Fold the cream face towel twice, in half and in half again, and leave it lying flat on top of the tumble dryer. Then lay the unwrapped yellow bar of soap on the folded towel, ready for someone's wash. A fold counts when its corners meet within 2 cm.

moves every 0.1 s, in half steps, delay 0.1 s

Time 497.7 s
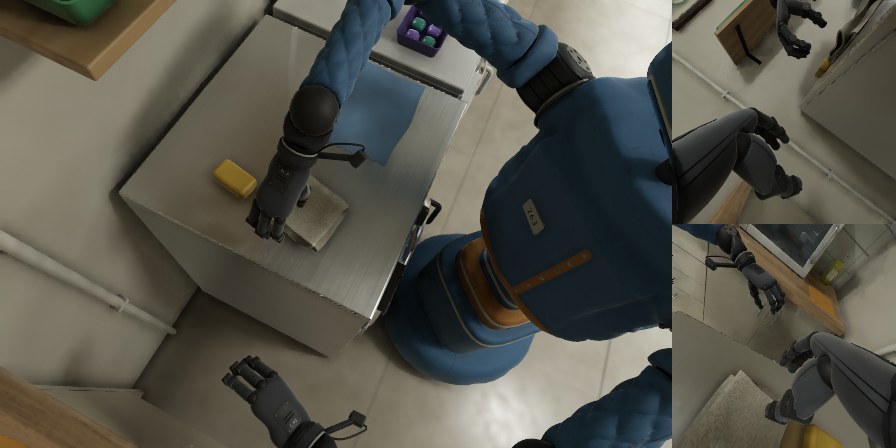C566 R496668324505600506441508420058t517510624i527584625m506584625r484584621e544606408 L483695254441575528546560434052t517488624i527419624m506419624r484419621e596669222

R492504517502538496500t500513500i499488500m500487500r501488500
R492504517502538496500t500501500i500499500m500499500r501494500
R492506519502536496500t501507499i500496499m500498499r501494500
R490506521502536496500t500502500i500496500m500496500
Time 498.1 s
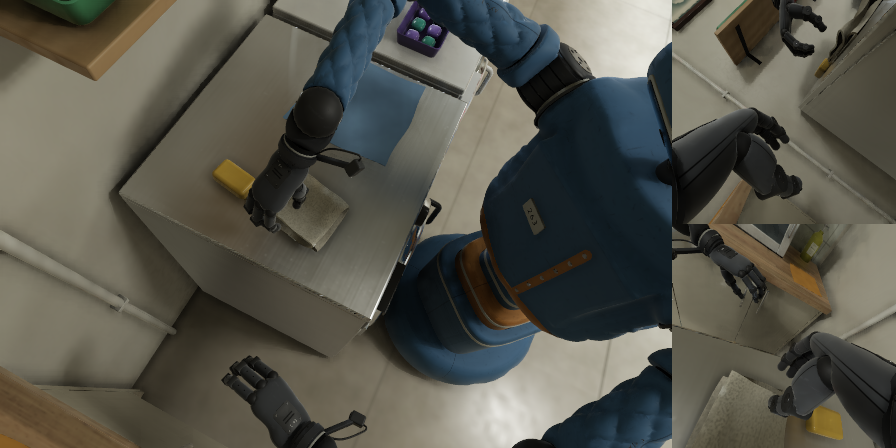C566 R494670327510599506421512439041t517518624i526576625m506576625r485574621e545604408 L483695254441575528546560434052t517488624i527419624m506419624r484419621e596669222

R490506523500538496500t500504500m500494500
R490506523502538496500i500499500m500499500e496508498
R492506523502538496500t500509498i500496499m500498499e493506489
R490508521502538496500t500501500i500499500m500499500
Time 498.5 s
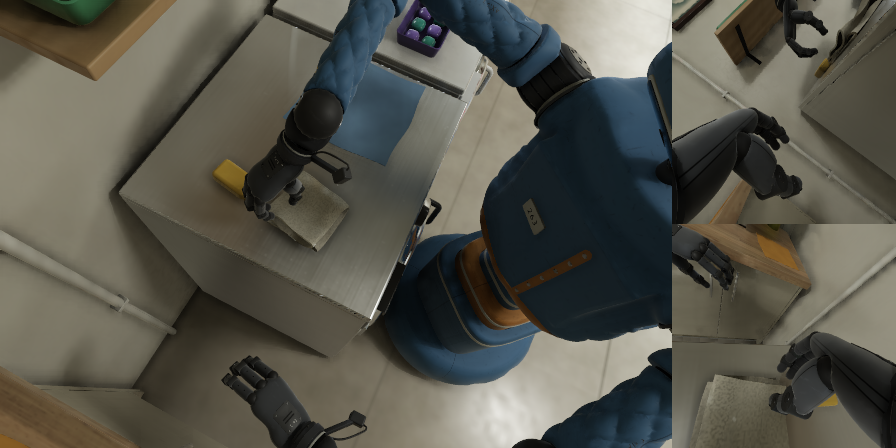C566 R492672331514599504409514461032t517522624i526571625m506571625r485571621e545604407 L483695254441575528546560434052t517488624i527419624m506419624r484419621e596669222

R490504521502538496500
R492506521502536496500
R492504519502536496500e491514489
R492504517502538496500e491518491
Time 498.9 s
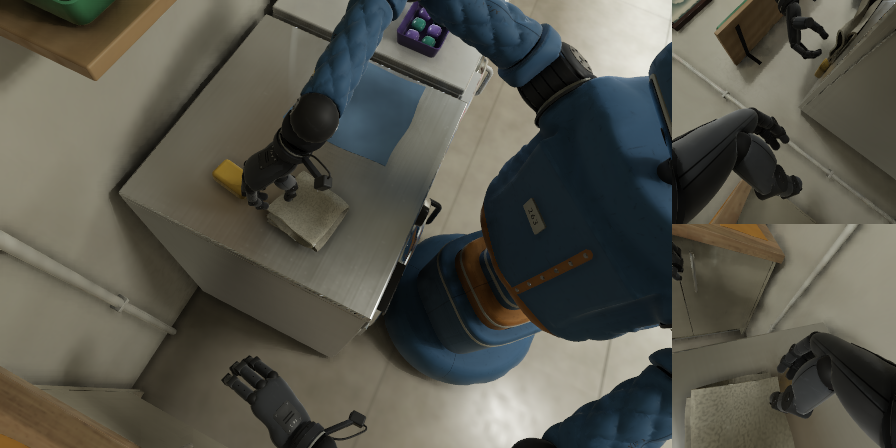C566 R489674337518598500402518491030t517524624i526570625m506570625r485571621e544604405 L483695254441575528546560434052t517488624i527419624m506419624r484419621e596668222

R494504517502538496500
R497502514502534496500
R499500508500522498500
hold
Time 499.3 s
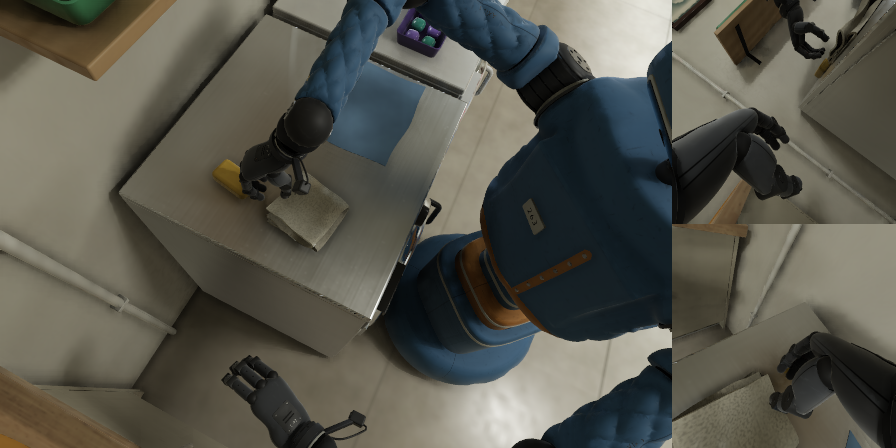C566 R487675340521598496403521516030t517524624i526570625m506570625r485571621e543605404 L483695254441575528546560434052t517488624i527419624m506419624r484419621e597669222

hold
hold
R504510500500512496500r500499500
R506522501499526494500
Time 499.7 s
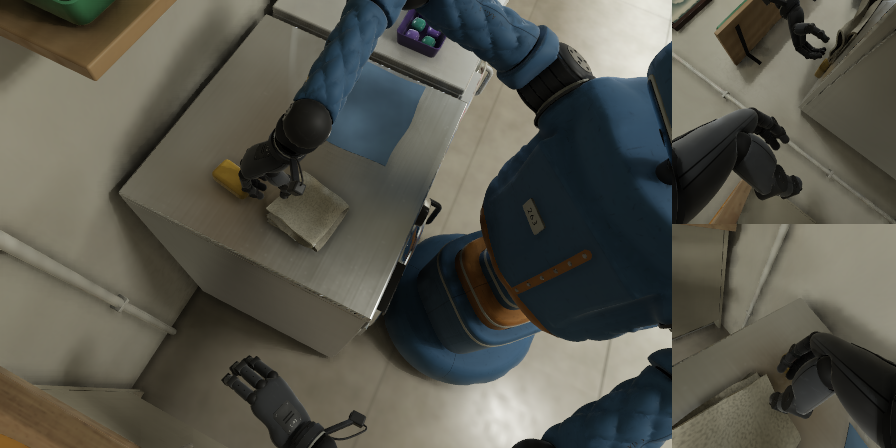C566 R487675340521598495404522520030t517524624i526570625m506570625r485571621e543606403 L483695254441575528546560434052t517488624i527419624m506419624r484419621e597669222

R504526500499532492500
R504524502497530492500
R504520500496520496500
R502516502498510498500
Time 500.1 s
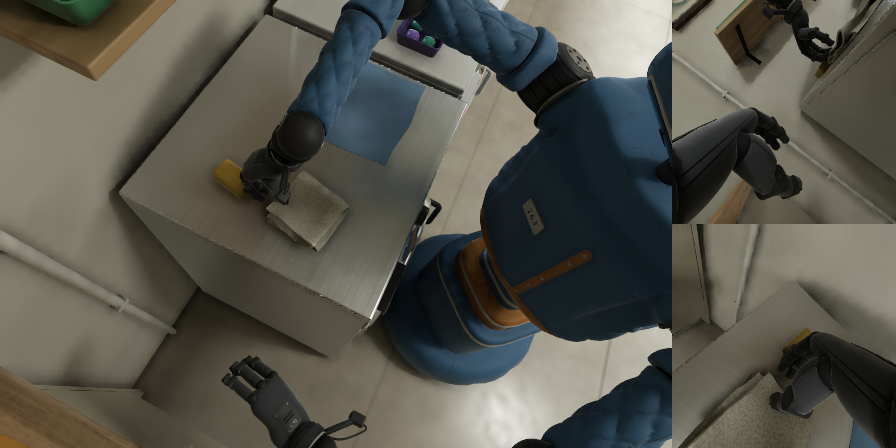C566 R488681340525596489412527538030t517523624i526570625m506570625r485570621e541608400 L483695254441575528546560434052t517488624i527419624m506419624r484419621e596669222

R502512500e496504485
R502510500t500502500i500497500m500498500r500498500
R502504500498500496500t500505499m500498499r501494500
R504504500497500492500t501511498i500495499m500497499
